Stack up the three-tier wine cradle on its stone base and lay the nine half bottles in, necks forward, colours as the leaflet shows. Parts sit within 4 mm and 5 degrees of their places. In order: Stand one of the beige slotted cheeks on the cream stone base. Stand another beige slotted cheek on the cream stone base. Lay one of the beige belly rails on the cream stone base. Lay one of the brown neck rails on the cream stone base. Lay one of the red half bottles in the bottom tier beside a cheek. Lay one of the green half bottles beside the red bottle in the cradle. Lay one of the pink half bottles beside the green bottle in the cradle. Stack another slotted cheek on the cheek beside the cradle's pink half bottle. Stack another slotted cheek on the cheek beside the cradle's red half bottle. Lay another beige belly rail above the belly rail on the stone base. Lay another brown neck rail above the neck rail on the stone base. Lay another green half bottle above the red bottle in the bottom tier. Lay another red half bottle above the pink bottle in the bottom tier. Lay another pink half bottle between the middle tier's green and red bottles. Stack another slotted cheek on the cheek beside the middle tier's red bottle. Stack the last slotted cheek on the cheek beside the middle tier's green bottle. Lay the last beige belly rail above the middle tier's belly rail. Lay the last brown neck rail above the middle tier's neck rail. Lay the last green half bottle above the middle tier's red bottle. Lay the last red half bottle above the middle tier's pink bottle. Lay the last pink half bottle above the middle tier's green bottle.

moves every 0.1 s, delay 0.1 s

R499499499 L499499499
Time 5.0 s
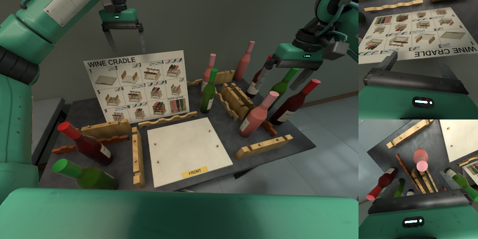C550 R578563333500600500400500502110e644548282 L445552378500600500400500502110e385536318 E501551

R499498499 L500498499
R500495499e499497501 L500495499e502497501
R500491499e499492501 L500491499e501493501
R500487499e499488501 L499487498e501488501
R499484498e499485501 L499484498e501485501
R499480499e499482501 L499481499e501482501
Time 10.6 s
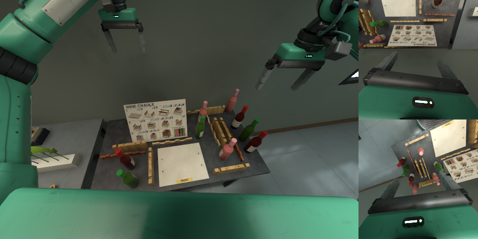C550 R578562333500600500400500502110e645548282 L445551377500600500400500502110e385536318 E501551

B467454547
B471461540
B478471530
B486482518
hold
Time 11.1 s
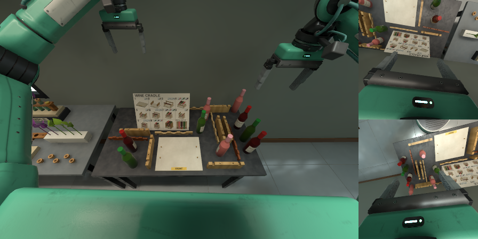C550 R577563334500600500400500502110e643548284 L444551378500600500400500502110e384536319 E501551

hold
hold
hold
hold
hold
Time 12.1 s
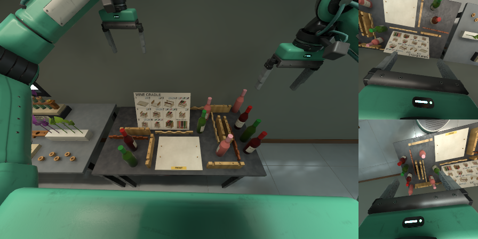C550 R578563333500600500400500502110e644548282 L445552378500600500400500502110e385536317 E501551

E497497
E494494
E493493
hold
hold
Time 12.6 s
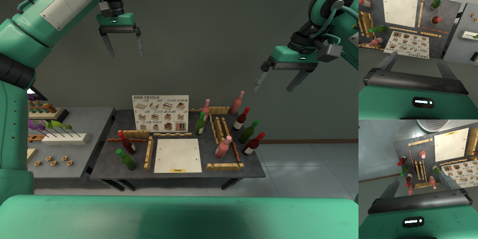C549 R575563334500600500400500500110e643548285 L441552376500600500400500499110e383537315 E500549

hold
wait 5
R495500499500500501500
R490502499499499503500
R483503500498499506500
R476504500498499509500e494500508
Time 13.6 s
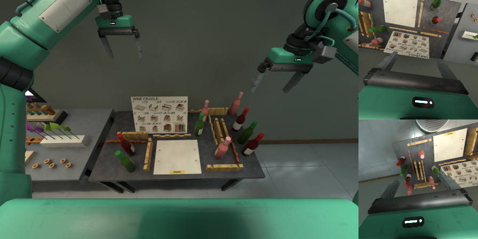C549 R573564335497600499400497498110e642549287 L441552376500600500400500499110e383537314 E500549

R469506500497499511500e494501509
R463506499496499513500e491501512
R457506498494500515500e490503514
R451504497492501518500e489504515
R446502496491501520500e488508517
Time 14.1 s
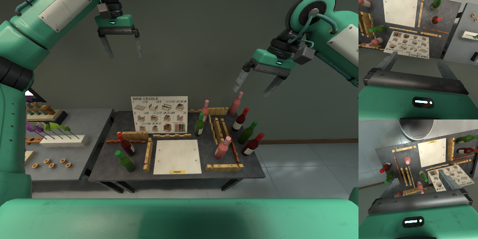C549 R554567335475596491403475499110e638550292 L441552376500600500400500499110e383536314 E500549

R441499494489502522500e486507518
R437496493486504523500e486509518
R435492492484506524500e485510518
R433487494481508525500e483510519
R433482496478510525500e481512521
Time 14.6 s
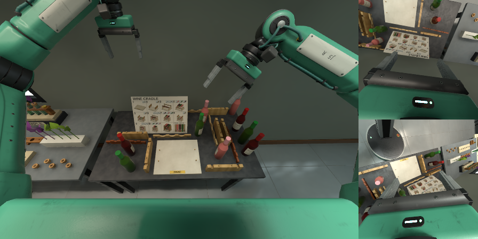C549 R523566332439575473421441515110e631554301 L441552376500600500400500499110e383536314 E500549

R434479499475512525500e479513521
R435477504472514524500e477515521
R438475510469516523500e478516519
R442476517466518522500e475517519
R446481525464520519500e475517518
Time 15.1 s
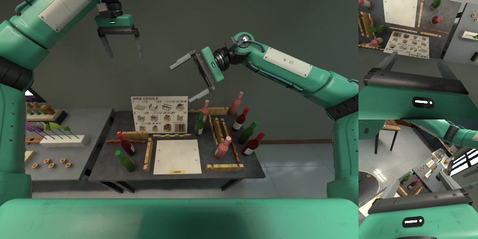C549 R490555334410527466457435563110e619560311 L441553376500600500400500499110e383536314 E500549

R449489532461521516500e473519518
R453497539459522514500e471522517
R457508544457523511500e469521516
R461523545457524507500e469522514
R465536545456525504500e468522513
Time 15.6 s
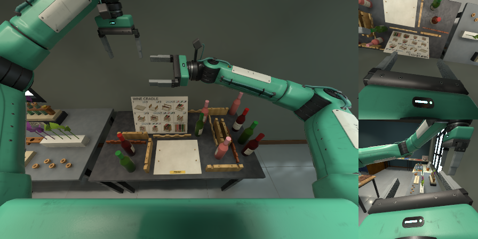C549 R465554353401490499500492600110e604569319 L441552376500600500400500499110e383537314 E500549

R469546542457524501500
R471554538459524497500
R473556533463524494500e461513512
R476553527467524491500e461509511
R478552519470522487500e458504511
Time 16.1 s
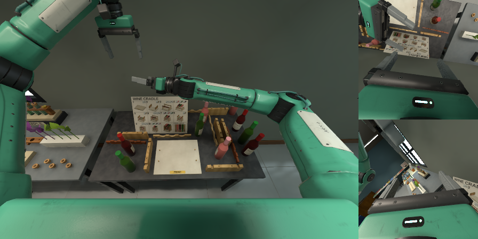C549 R449579374410509543540556573110e586577325 L441552376500600500400500499110e383537314 E500549

R481551509473519483500e458500510
R484550498475516481500e457497509
R487548488475513480500e458496507
R491544479476511479500e460495505
R495541471477508479500e461497503
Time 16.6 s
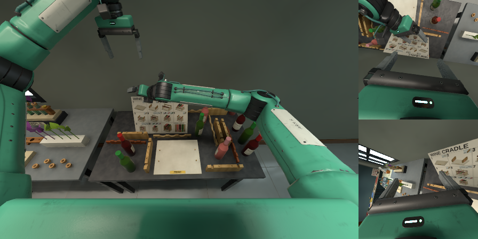C549 R441605375435557551575561527110e565576329 L441552376500600500400500499110e383537314 E500549

R497535465479506479500e463495502
R500530462481504479500e466497500
R502524460482502480500
R504519460483500481500
R505513461484499482500
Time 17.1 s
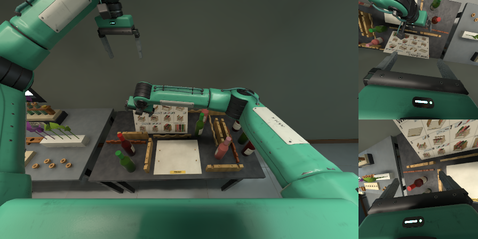C549 R440622357467590529594534502110e549574329 L441552376500600500400500499110e384537314 E500549

R505508463486499484500
R505505467488498486500
R506503471490498488500
R506501475491498489500
R505499480493498491500
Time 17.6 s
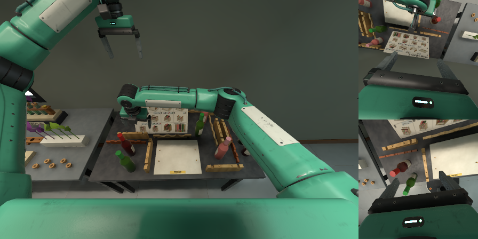C549 R442626340491599507600509501110e539573328 L441552376500600500400500499110e384537314 E500549

R504498485495498494500
R503498489497499496500
R502499494
hold
hold
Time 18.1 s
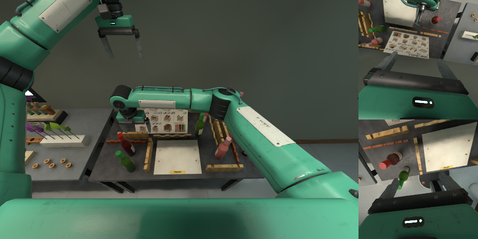C549 R443626334500600500600500502110e536572327 L441552376500600500400500499110e384537314 E500549

hold
hold
R502498498
hold
R502498498
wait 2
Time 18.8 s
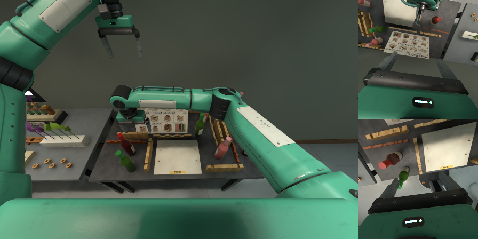C549 R443626334500600500600500502110e536572327 L441552376500600500400500499110e384537314 E500549

R502504499500500500460 L494501496e494498496
R502511498500500500460 L485505494e485493489
R501526498500500500460 L472514491e473491479
R500541498500500500460 L464524488e467491473
R500550499500500500464 L459532487e464494469
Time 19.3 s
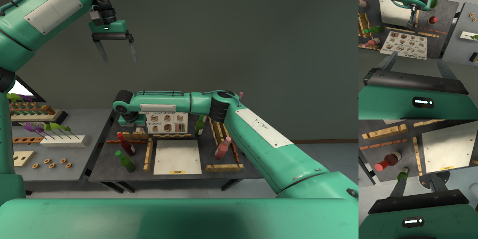C549 R443636334500600500600500502049e536578326 L431558373500600500400500499110e373533306 E500549

R500551499 L459534486e467505472
R502553499 L461534482e468515473
R502554499 L463531477e469519472
R502551499 L466528470e469518468
R501547498 L469526463e470518465
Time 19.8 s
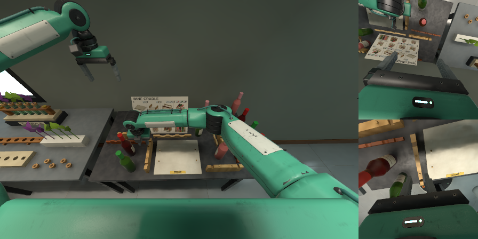C549 R444664334501600500600499502034e534591321 L411576362500600500400500499110e356539289 E500549

R501536499 L474523456e471516461
R501524500 L479519451
R501511500 L485515448
L489513446
L492516446
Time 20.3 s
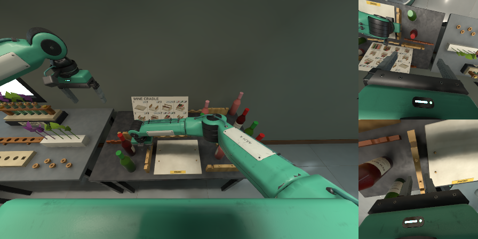C549 R444676335500600500600500502034e533597319 L400586338500600500400500499110e342547267 E500549

L493522449
R501499499 L495532455
L496541463
L497547472
L498550480
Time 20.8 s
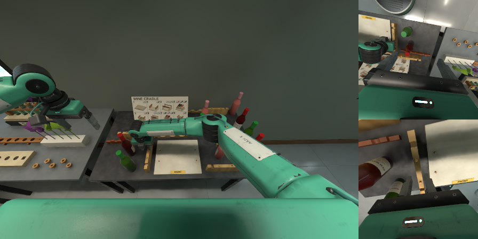C549 R444676335500600500600500502034e533597319 L397605317500600500400500499110e336554247 E500549

L498552486
L498549491
L500539495
L501527497
L501514498
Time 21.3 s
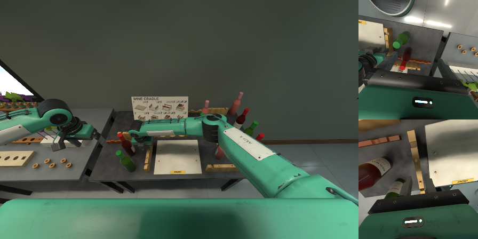C549 R444676335500600500600500502034e533597319 L396627313500600500400500499110e336558244 E500549

hold
L501499499
hold
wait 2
L502498499
L503497499
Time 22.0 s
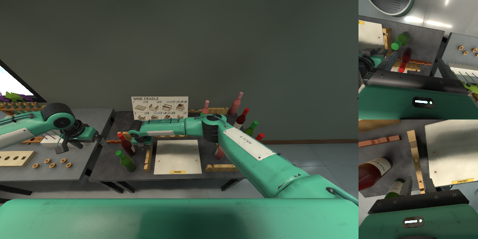C549 R444676335500600500600500502034e533597319 L396629313500600500400500499110e336558244 E500549

hold
hold
hold
R501512498
R501525498
R502533497
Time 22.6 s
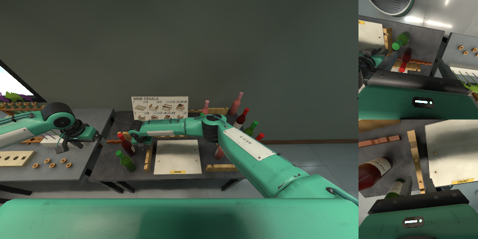C549 R444679335500600500600500502034e532600317 L396628313500600500400500499110e336558244 E500549

R501531498
R502526499
R502517500 L501499498
R501509500
R501505498
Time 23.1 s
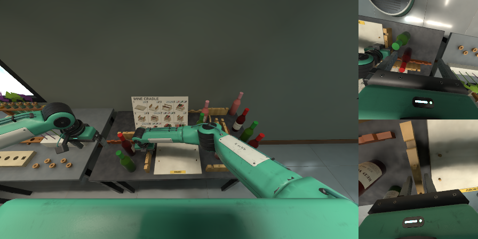C549 R444693335500600500600500502034e529606313 L396628313500600500400500499110e336558244 E500549

hold
hold
hold
R501498500500500501466
hold
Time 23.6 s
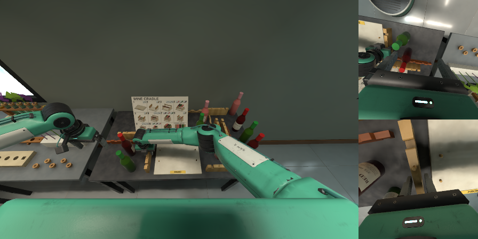C549 R444694334500600500600500502032e529606313 L396628313500600500400500499110e336558244 E500549

R501499499
hold
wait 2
R502492499
R505483500
R516475502
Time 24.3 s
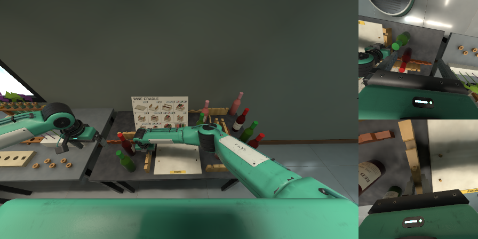C549 R445691334499600500600501502018e531605314 L396629313500600500400500499110e336558244 E500549

R529473502e531486517
R537477501e538486517
R538484498
R527495496
R514503497
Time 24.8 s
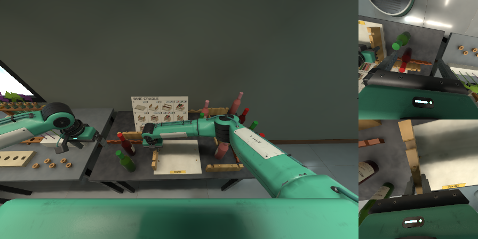C549 R460682335499600500600501502018e549600321 L396628313500600500400500499110e335558244 E500549

R505505498
hold
hold
hold
R502501499
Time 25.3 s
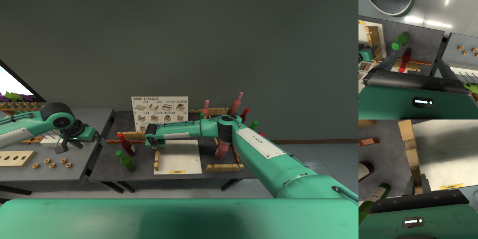C549 R461683335500600500600500502018e550601321 L396628313500600500400500499110e336558244 E500549

R502503499
R501505499
R501506500
R501507499
R501506499
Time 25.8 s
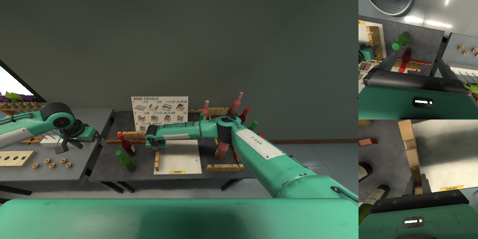C549 R461686335500600500600500502018e549602320 L396628313500600500400500499110e336558244 E500549

R501505499
R501504500
hold
R500500499
hold
hold
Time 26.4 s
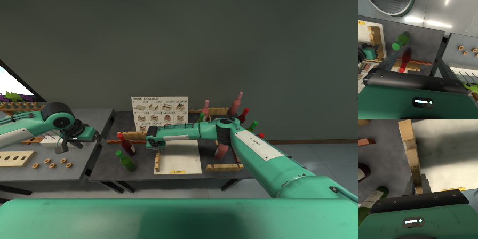C549 R461688335500600500600500502018e548603319 L396628313500600500400500499110e336558244 E500549

R500500499500500500515 L501499509500501500460
R501500499500500500511 L500501519500503500460
L499506529500509500460e504499526
L498511533500515500460e506499530
L498512533501518500464
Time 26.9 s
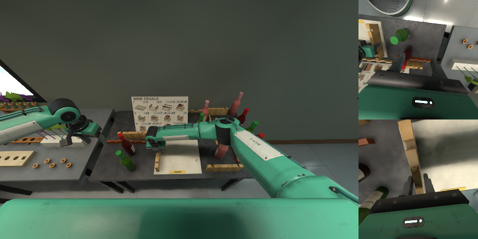C549 R461689335500600500600500502029e548603319 L395631324500600499401500511049e337558253 E500549

R500497499 L499512530501519500500
R500486499 L499511529501520500500
R501474499 L500511530501520500500
R505460499 L502511530501519501500
R509450497 L504511529500519501500
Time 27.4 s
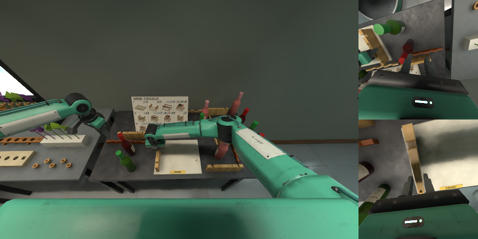C549 R462679335500600500600500502029e551599322 L394638340500600500411500545034e342560267 E500549

R516447494e521472513 L506510528500519500500
R524449491 L508509527501520500500
R536459488 L510508527501520500500e515501529
R545470486 L512506527501519501500
R552482485 L515506528501519501500
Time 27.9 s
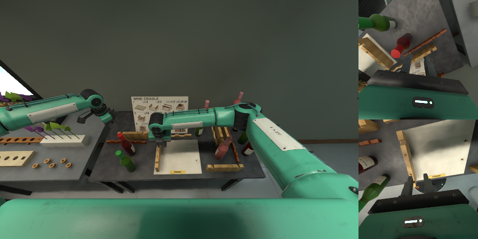C549 R476656330500600500600500502029e568587326 L398643355500600500432500573034e348561281 E500549

R556491484 L516508527501519500500
R557498483 L516512524500519500500
R556499483 L514516521500519500500
R557497484e553491483 L512522517501520500500
R558494486e554487480 L510525513501519500500
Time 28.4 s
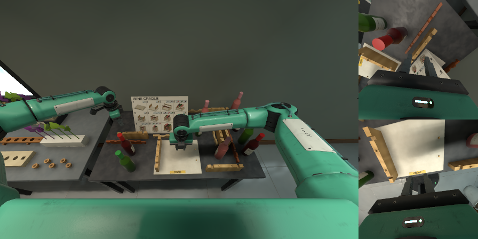C549 R504654323500600500600500502029e596584320 L405651367500600500461500592034e357565293 E500549

R557491487e554485477 L508528509501519500500
R557490488 L507530508501519500500
R556486490 L505536506501518500500
R556483491 L504540505501516500500
R555481492 L502535502501510500500
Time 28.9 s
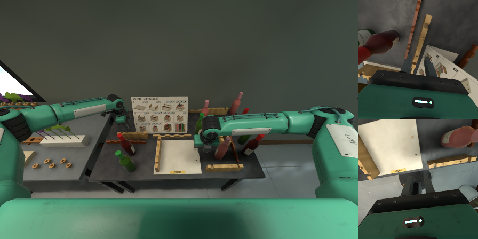C549 R533648318500600500600500502029e623576305 L408669372501600500493500600034e364574299 E500549

R555481493 L500526500500505501500e511512507
R555480494 L499513499
R554480495 L500503499501500500500
R554479496 L500499499
R553478497
